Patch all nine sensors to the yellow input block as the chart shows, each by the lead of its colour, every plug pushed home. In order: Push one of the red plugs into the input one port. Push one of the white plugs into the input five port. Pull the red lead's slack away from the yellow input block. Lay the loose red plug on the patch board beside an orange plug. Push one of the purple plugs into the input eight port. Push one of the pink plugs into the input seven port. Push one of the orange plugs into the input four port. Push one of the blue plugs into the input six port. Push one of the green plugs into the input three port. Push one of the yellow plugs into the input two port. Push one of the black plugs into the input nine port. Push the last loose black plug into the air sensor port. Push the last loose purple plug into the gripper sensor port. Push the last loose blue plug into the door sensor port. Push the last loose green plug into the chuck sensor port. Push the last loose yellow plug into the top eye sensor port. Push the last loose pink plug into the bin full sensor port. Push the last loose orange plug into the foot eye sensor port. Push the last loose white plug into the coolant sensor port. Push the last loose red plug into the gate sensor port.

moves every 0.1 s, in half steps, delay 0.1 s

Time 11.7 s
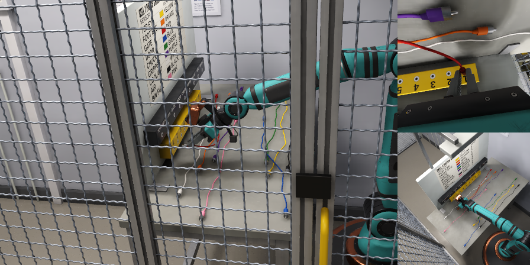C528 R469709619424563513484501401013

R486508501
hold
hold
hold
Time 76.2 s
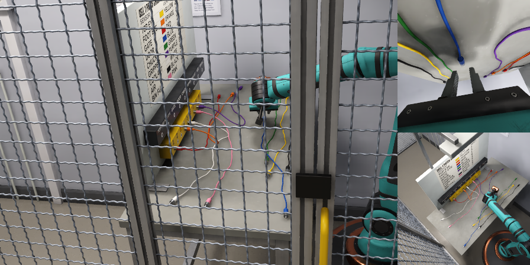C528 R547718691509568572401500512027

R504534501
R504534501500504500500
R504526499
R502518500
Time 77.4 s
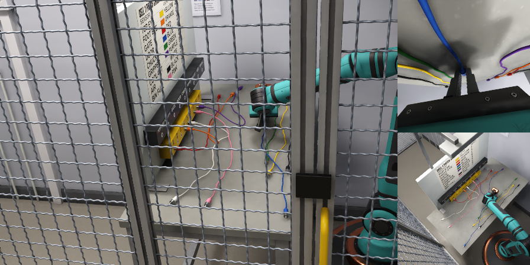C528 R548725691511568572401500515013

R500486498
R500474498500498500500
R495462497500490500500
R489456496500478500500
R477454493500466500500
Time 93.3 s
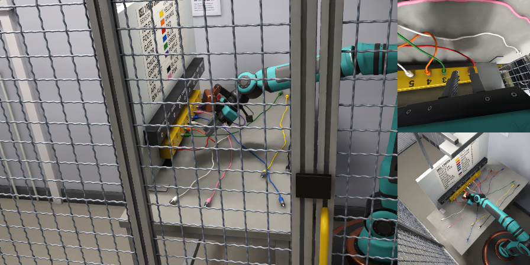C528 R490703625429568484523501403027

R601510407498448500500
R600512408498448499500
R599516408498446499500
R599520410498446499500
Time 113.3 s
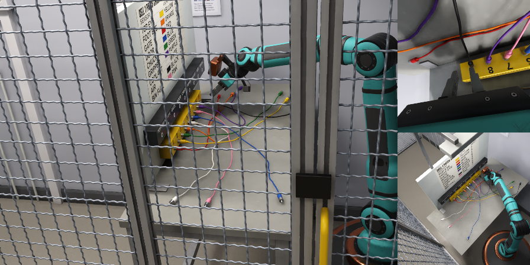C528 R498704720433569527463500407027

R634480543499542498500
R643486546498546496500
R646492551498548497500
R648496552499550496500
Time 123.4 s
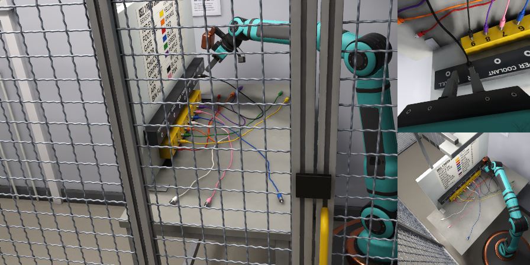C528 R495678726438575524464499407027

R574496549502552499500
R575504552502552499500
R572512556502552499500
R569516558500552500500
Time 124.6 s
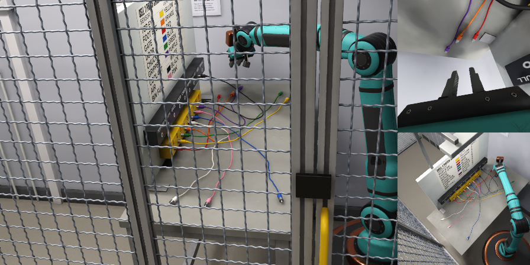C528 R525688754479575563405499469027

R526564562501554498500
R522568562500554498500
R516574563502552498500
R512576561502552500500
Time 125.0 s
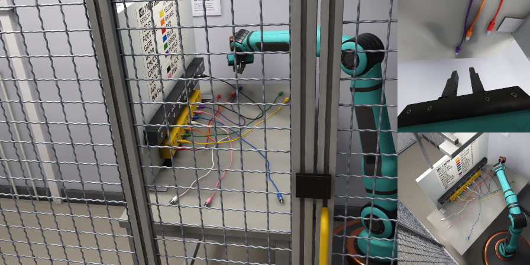C528 R529698764498575566400500498027

R509576556502552500500
R506574552502550500500
R505566544502544498500
R504558534500536498500
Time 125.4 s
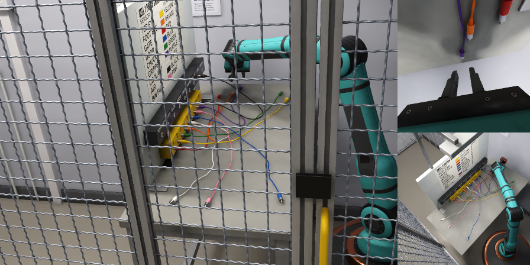C528 R530711774517575565403499526027

R502536520499524498500
R501518508
R501504502502506499500
hold
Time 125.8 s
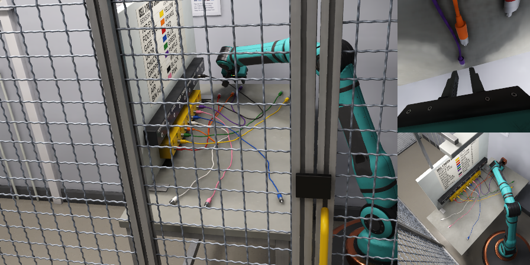C528 R530717778526575562407500538027

hold
hold
R502512499
R503526501500502500500
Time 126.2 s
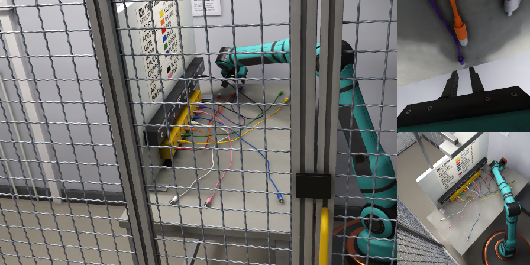C528 R530717778526574562408500539027

R503536501
R503536501
R502526499
R502516499
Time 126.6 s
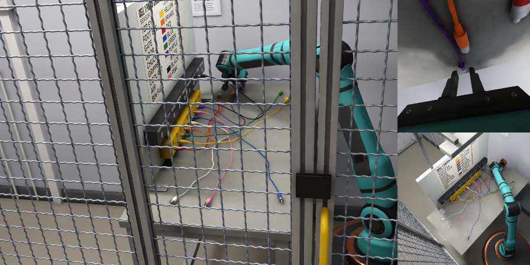C528 R531722778527574562408500540027

R501506497
hold
hold
R501496497500500500473
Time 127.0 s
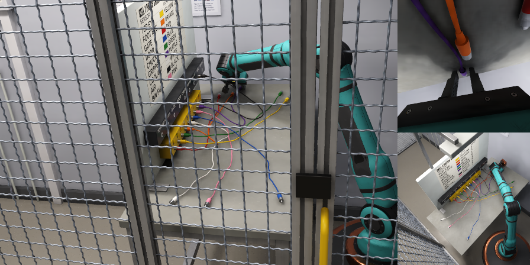C528 R531725778527574562408500540027

hold
hold
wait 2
R499486498
R500472496501498502500
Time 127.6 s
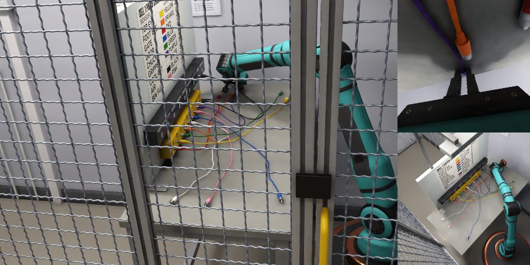C528 R531725778527574561408500540013

R503450486499490503500
R506430473498480501500
R506412456498468501500
R504402443498460501500
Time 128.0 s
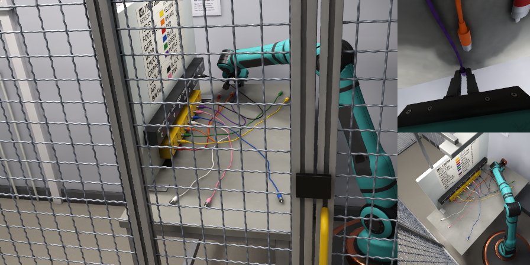C528 R531719777524575562407500536013

R501400426499454503500
R496402414499450502500
R488410400500448502500
R482418391500448500500
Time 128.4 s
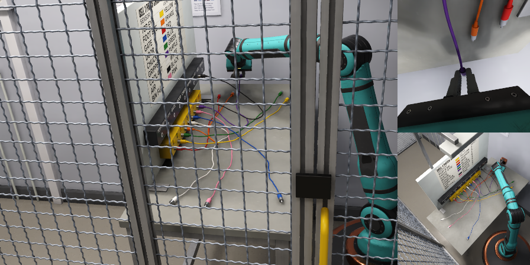C528 R531704767508575565401500513013

R474428385500448500500
R468436383500448500500
R462444384500448500500
R458452386500448502500
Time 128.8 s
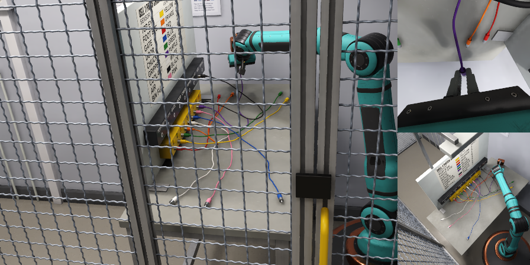C528 R527691747487575565402500480013

R453458388500448502500
R449464389501448503500
R444468392501448503500
R439474393501448503500
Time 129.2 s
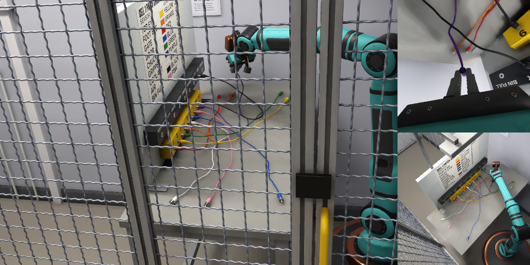C528 R520685732471575560410500457013

R434480395499448502500
R428486396500448500500
R425492398500448500500
R420498401499448501500
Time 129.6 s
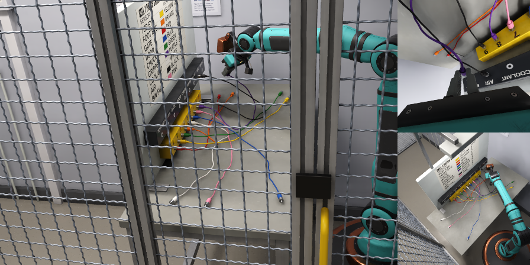C528 R508681713454574548428501430013

R417502402499448501500
R416506406498448501500
R419510411498450501500
R422512419498452501500
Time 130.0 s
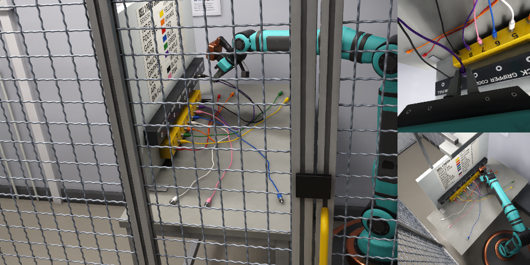C528 R495682697442574534451501413013

R431510432498456501500
R441508445498462501500
R462504465
R478502482498486501500
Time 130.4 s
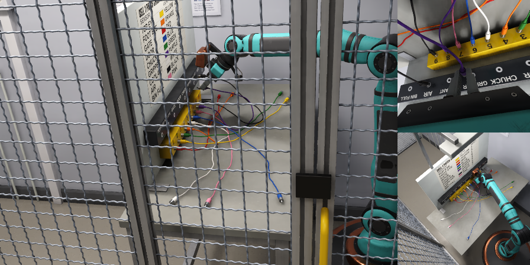C528 R485683688436574520470501405013

hold
hold
hold
hold
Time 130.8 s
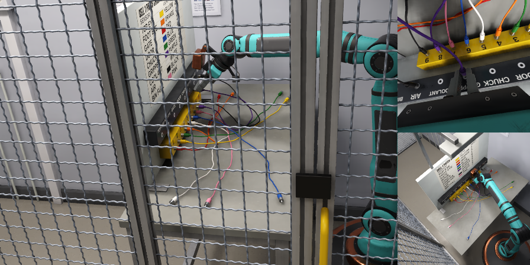C528 R482684685435574516476500403013

hold
hold
R504498499
hold
hold
R502498500
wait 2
R494498501
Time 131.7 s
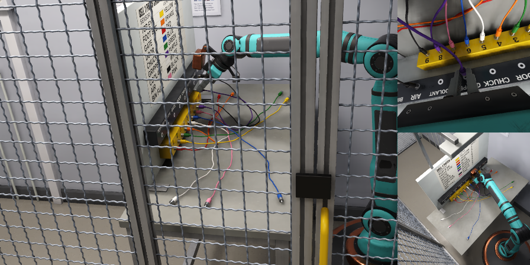C528 R483684686435574516476500403013

R484496504
R479498505
R479498505
R481498505
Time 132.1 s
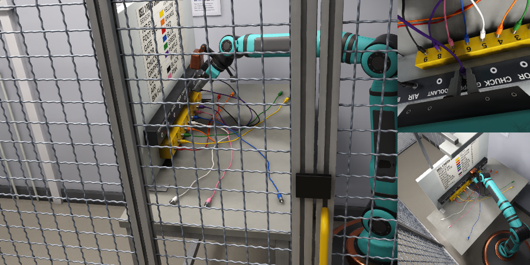C528 R480684686435574516476500403013

R481498505500500502500
R481498505
R481498505501502504500
R483500504
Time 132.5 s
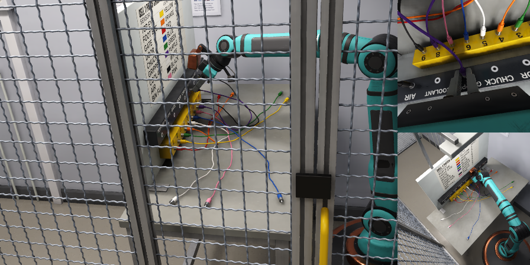C528 R478684687435575515476500403013

hold
R498498500502500501500
R504496499502500500500
hold
hold
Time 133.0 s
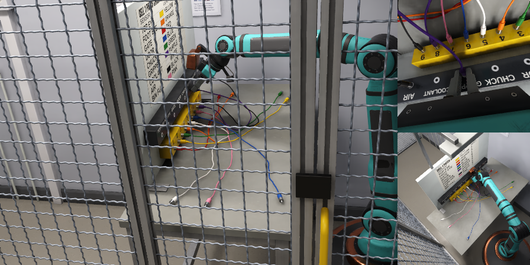C528 R477684687436575516476500403013

R504496499
hold
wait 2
R502498500500500500514
R502496500
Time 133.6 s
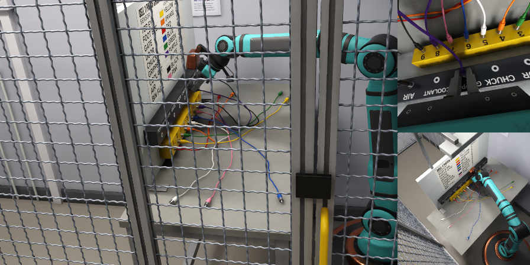C528 R477684687436575516476500403023

R508486498
R517474492
R533460473500492500500
R548450451500482500500
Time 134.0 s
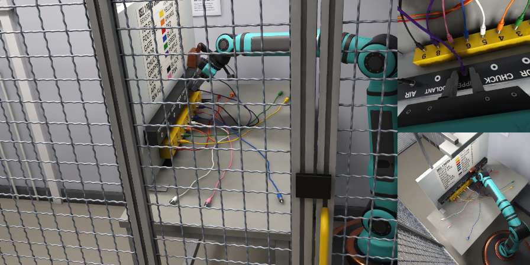C528 R479681686436575516477500403027

R564452423500470500500
R575458400500460500500
R582470383500454500500
R582478372500450500500
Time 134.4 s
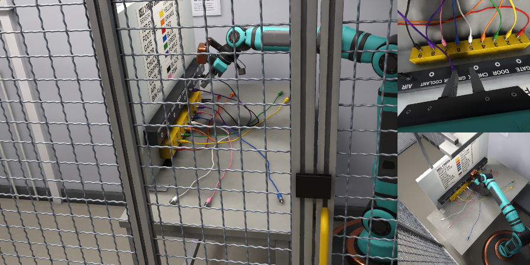C528 R490675672434575504495501400027

R582490366500448500500
R581500364498448500500
R579508361498448500500
R578516361498448500500
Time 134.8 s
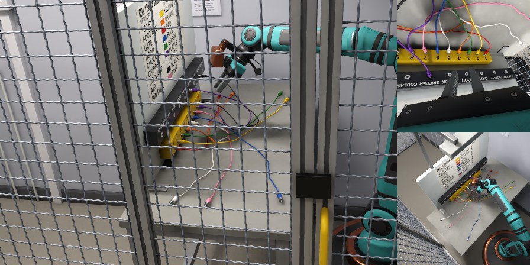C528 R501674654435575488520501402027

R577522360498446500500
R576526360498446499500
R573530359498446499500
R569534358498448499500
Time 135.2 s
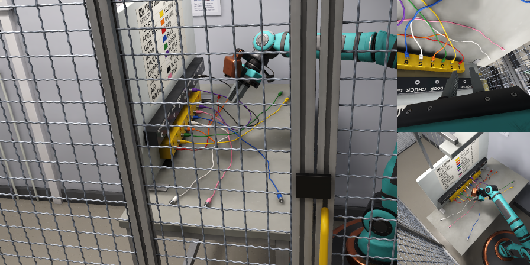C528 R514678629442575467550501413027

R568538359498448499500
R564542360498448499500
R563546361498446499500
R558548361499446499500
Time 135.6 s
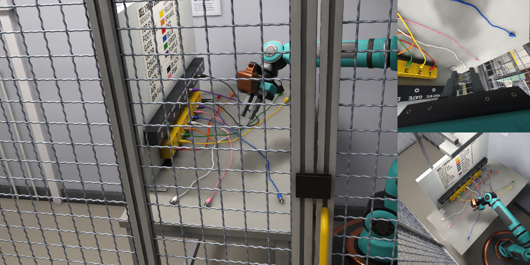C528 R525685606453575452572501431027

R554552363499448499500
R550558363499448498500
R549562365499448498500
R543568366499446498500
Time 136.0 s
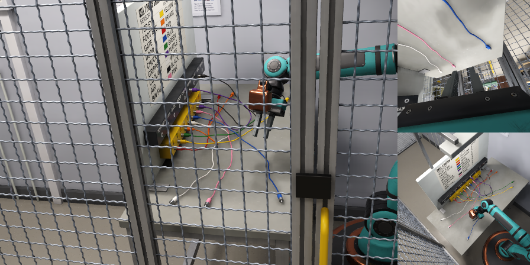C528 R533694584469575441589501454027

R539572370499446498500
R535576372497448499500
R531578380498448501500
R527578390498452501500
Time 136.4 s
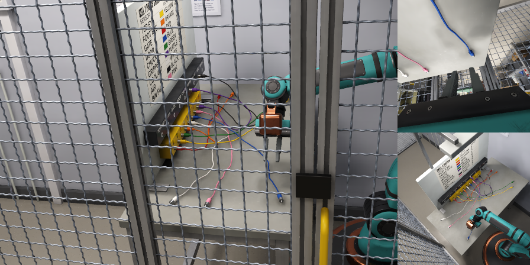C528 R538706564487575435598500481027

R521572406498456500500
R517562425500464498500
R511542451500476498500
hold
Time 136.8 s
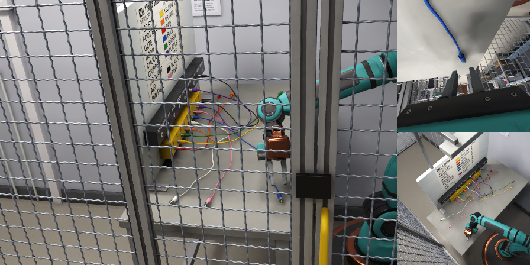C528 R541715552501575433600500501027

hold
hold
hold
R500514502498498500500
R500530504498496502500
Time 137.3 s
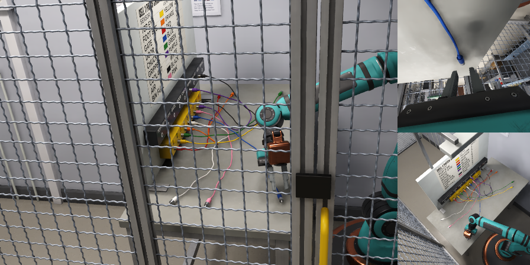C528 R541717550503575433600500505027

R500538504
R502536502
R502528502500498500500
R502520500
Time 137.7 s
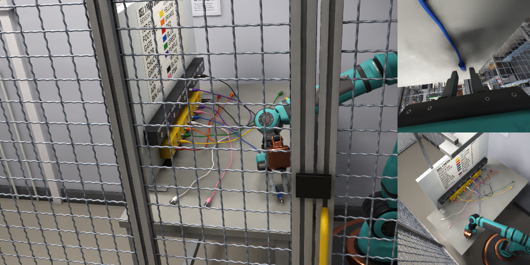C528 R541723550504574433600500506027

hold
hold
hold
R502498500500500500473
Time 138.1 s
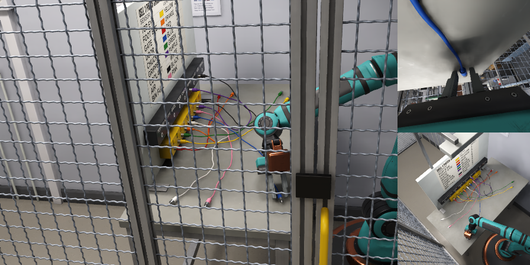C528 R541725550505574433600500507027

hold
hold
hold
R502492500
R502480500
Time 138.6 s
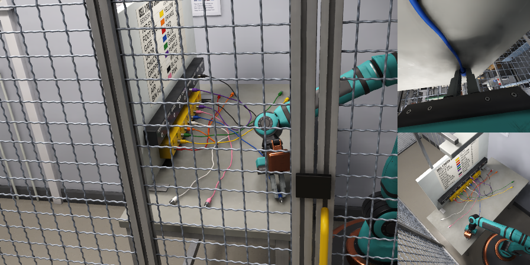C528 R541725551505574433600500507013

R500468504500506500500
R493456510500514500500
R487450521500526500500
R479448531500536500500
